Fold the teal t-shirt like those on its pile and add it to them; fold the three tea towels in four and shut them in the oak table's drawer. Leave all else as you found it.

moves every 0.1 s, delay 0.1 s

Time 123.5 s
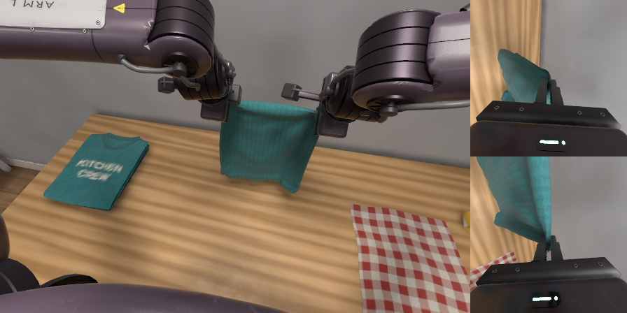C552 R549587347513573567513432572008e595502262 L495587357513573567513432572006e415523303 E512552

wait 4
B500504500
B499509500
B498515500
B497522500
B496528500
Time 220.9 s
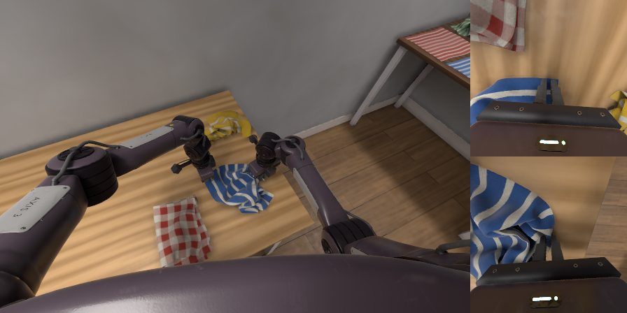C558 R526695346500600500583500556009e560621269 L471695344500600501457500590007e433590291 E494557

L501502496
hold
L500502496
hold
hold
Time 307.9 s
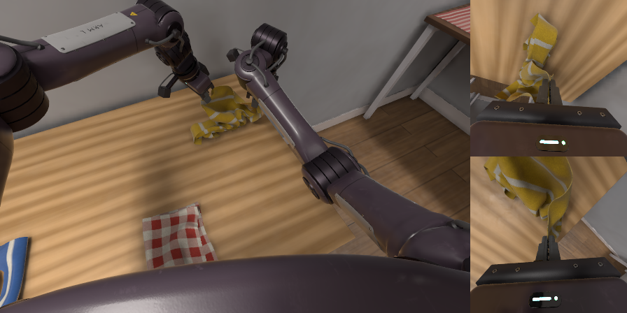C558 R516627376494599513529490595002e549598298 L477626380524594524429501570003e425547299 E494557

hold
R500497498502501500500 L499498497502500501500
R499496497504501500500 L496496495503500502500
R498493496506500499500e502508494 L492491492505501505500
R497488495509499499500e504511491 L490488489507501507500
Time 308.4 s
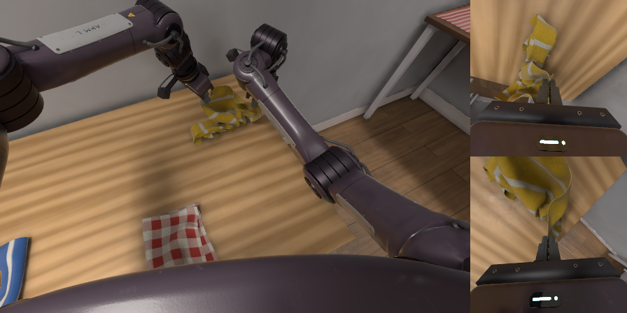C558 R515627376494599515530487595002e549599297 L476626379523594526429498570003e423547298 E494557

R497485493511500500500e507512490 L488485487509501508500
R497482492513500500500e509512489 L487482485510502509500
R497480491513499500500e511510490 L487480485510502510500
R498478491513500500500e513506493 L487480485510502511500
R498477491513500499500 L488479484510502510500
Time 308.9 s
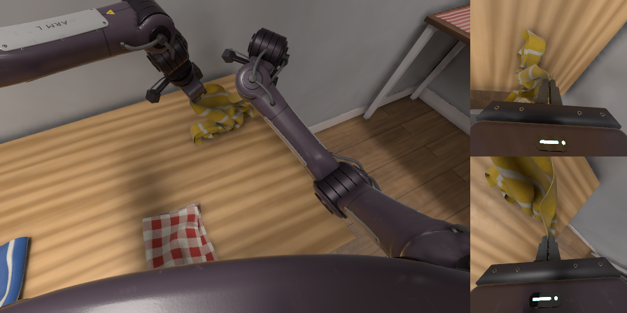C558 R513617372494592538529465589002e559606291 L469616372507590543434472570003e411538292 E494557

R499475490513499499500 L489478484510502510500
R499474490513500500500 L489478484510501509500
R499474489512501501500 L490477483510501508500e492485491
R500471488512502502500 L491475483511501506500e490486489
R501468487512502504500 L492473483511502504500e486488486
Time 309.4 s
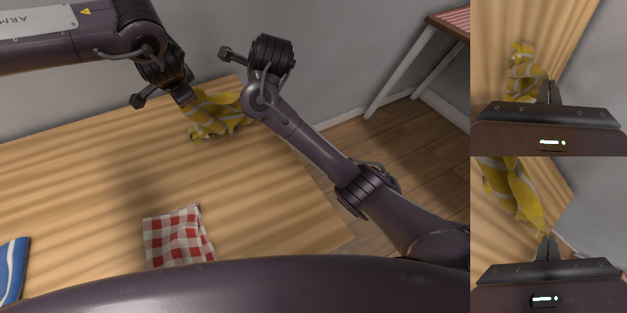C558 R513603367494580559530445578002e571603292 L463604364493580560443448564003e404531286 E494557

R502466486511502504500 L492472482511502502500
R502464486511503503500 L493472481511501502500
R502466486510503503500e519480509 L494474483510501502500
R502471488508502503500e515482508 L496476486509501502500
R502479491506501502500e509488505 L498482490506500502500e498491493
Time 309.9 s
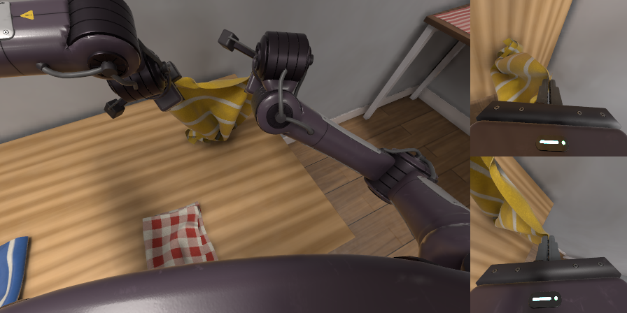C558 R514585360492566575537432563002e582593297 L459589355492566575447433553003e397525278 E494557

R502486494504501501500e504494502 L499490493503500501500e501490496
Re500498501 L500495496
hold
R500499499
hold
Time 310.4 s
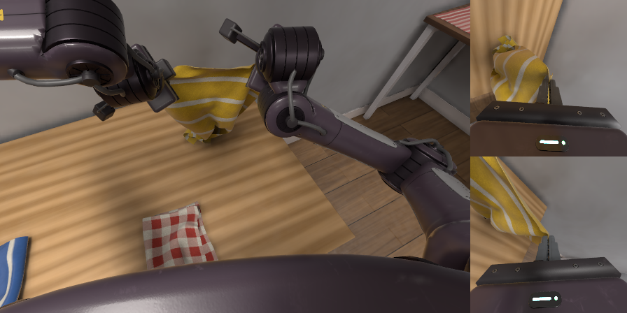C558 R514580359492562578539430560002e584591298 L459585352492562578448430550003e397522277 E494557

hold
hold
hold
hold
hold
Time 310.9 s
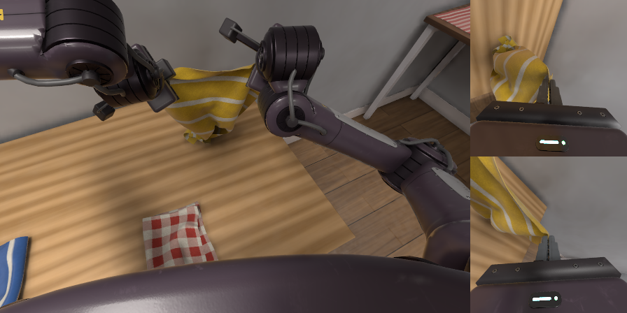C558 R514580359492562578539430560002e584591298 L459585352492562578448430550003e397522277 E494557

R501499499
R501497499 L500497499
R500493498e498495499 L500492499e501494501
R500486498e498488499 L500486499e501486502
R500481498e498483499 L501481498501500500500e501481502
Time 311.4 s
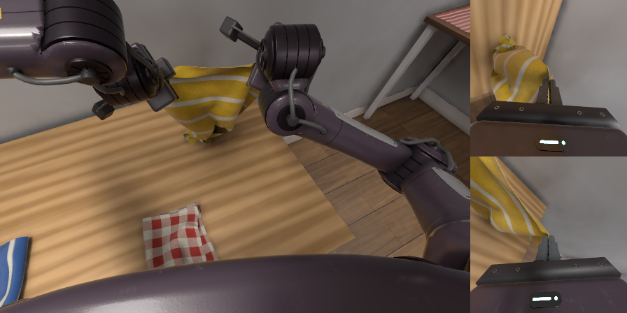C558 R514580359492562578539430560002e584590298 L458585352492562578448430550003e397521276 E494557

R500477498e497481500 L501477498e501480501
R500472499e497478502 L500472499e500478500
R500473499e497478502 L500473499e500478500
R500477499e498481500 L500477499e501480501
R501479499e498482499 L501479499e501481501
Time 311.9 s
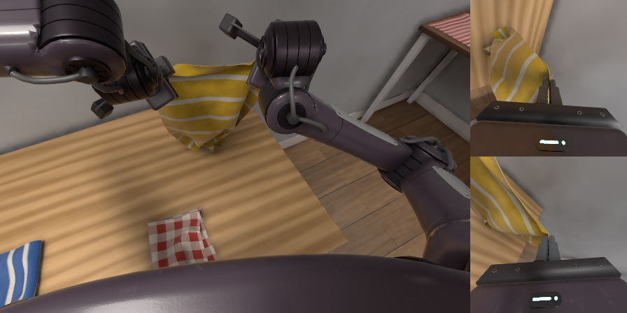C558 R514578359492562578539430560002e584589298 L459584352491562578448430550003e397521276 E494557

R501479498e498482500 L501479498e501481501
R500481498e498483500 L500481498e501482501
R500481498e498483500 L500481499e501482501
R500480499e498483500 L500480499e501482501
R500479499e497483500 L500480498e501482502
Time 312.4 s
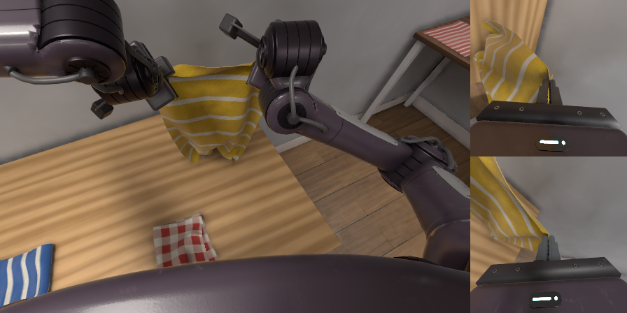C558 R514578358492562578539430560002e584589298 L458583352491562578448430550003e397520276 E494557

R500479499e498482499 L500480498e501482502
R500479498e498481499 L501478499e501480502
R500478498e498481500 L501477499e501480501
R501480498e498482500 L500480498e501481501
R501484499e498485498 L500484498e501483502
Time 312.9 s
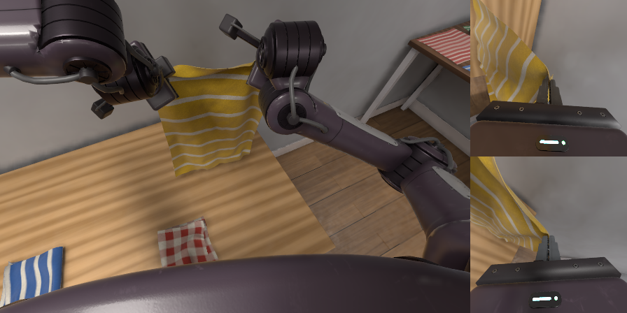C558 R514578358492562578539430560002e584590298 L459583352492562578448430550003e397522276 E494557

R500490499e498490497 L500490499e501488503
Re498497498
hold
hold
hold
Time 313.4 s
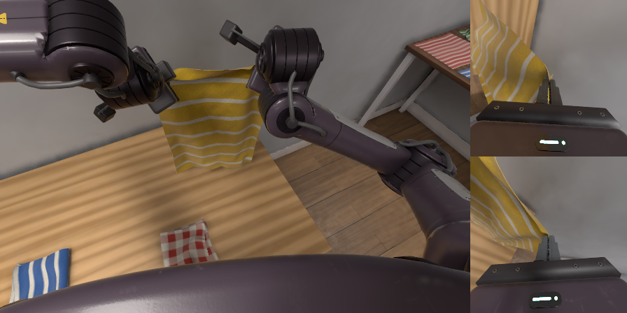C558 R514580359492562578539430560002e584591297 L458586352492562578448430550003e397523276 E494557

L501498498
hold
hold
hold
hold
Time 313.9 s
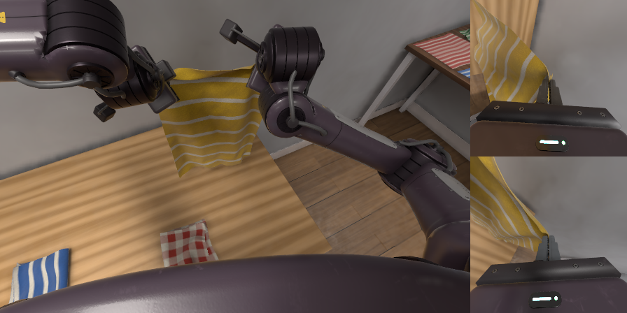C558 R514580359492562578539430560002e584591297 L459585352492562578448430550003e397522276 E494557

hold
hold
hold
hold
hold
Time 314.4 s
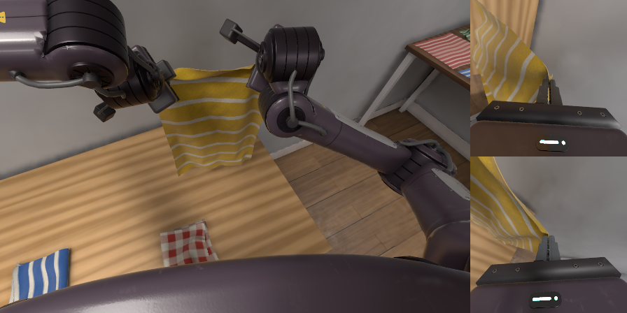C558 R514580359492562578539430560002e584591297 L459585352492562578448430550003e397522276 E494557

hold
hold
hold
hold
hold
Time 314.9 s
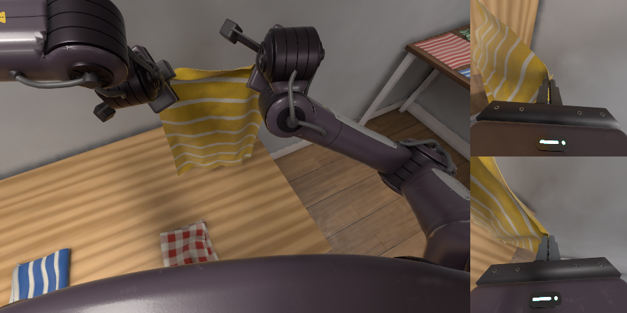C558 R514580359492562578539430560002e584591297 L459585352492562578448430550003e397522276 E494557

hold
hold
hold
hold
hold
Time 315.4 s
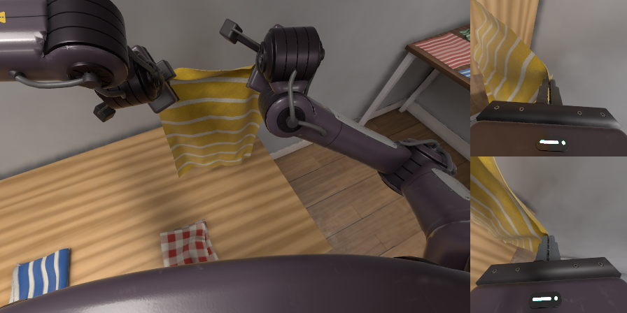C558 R514580359492562578539430560002e584591297 L459585352492562578448430550003e397522276 E494557

hold
hold
hold
hold
R501497500 L500497500
R501493503501500501500 L499494503
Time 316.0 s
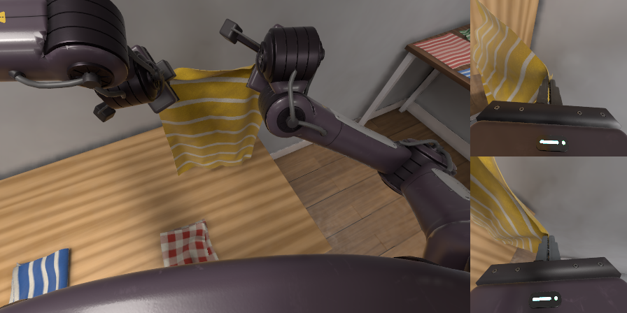C558 R514580359492562578539430560002e584591297 L459585352492562578448430550003e397522276 E494557

R501489506 L497490507
R501486509501500500500 L496488509501500501500
R500485510502499500500 L496487510
R501486510e488500505 L497487510
R502489507 L497489507501500500500
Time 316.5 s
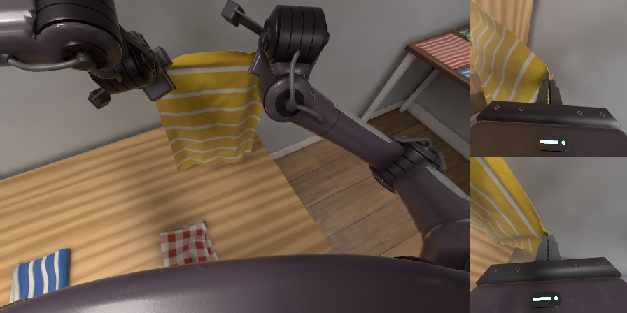C558 R515574363491561579539429559002e580591299 L457581357491561579449429549003e396522275 E494557

R501492504 L498492504
R501495501
hold
hold
hold
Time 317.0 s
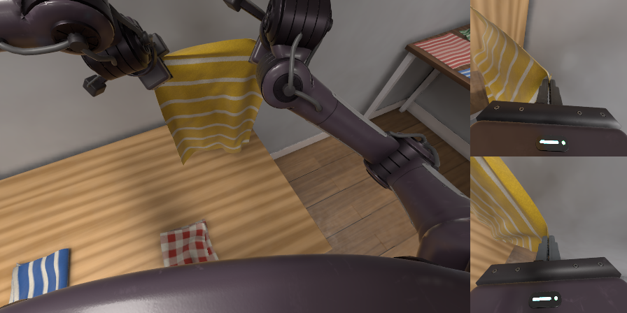C558 R515571366491561579539429559002e578590300 L456577359491561579449429549003e396521275 E494557

hold
B500501500
B498504501
B496509503
B494514504
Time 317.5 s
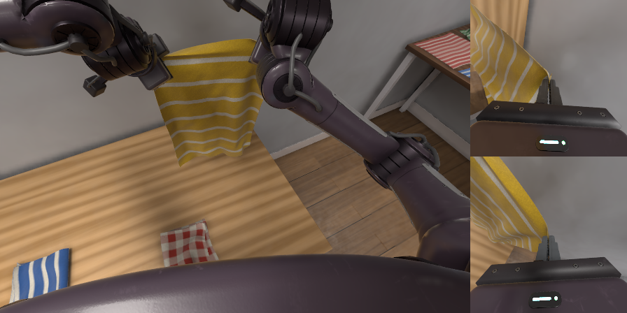C558 R515571366490561579539430559002e576590299 L456577359491561579449429549003e394521273 E494557

B492518505
B490523507
B488528508
B485532509
B484535510
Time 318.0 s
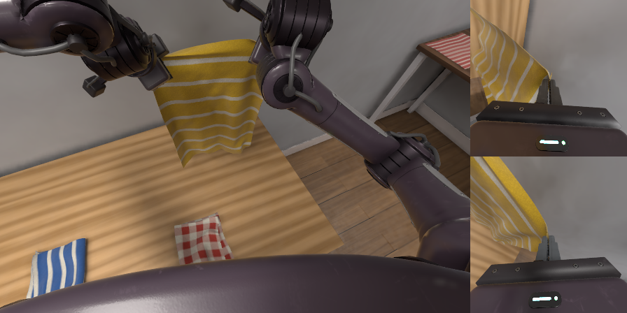C558 R515571366490561579539429559002e576590299 L456577359491561579449429549003e393521273 E494557

B482539512
B480544513
B479547514
B478550515
B476553516
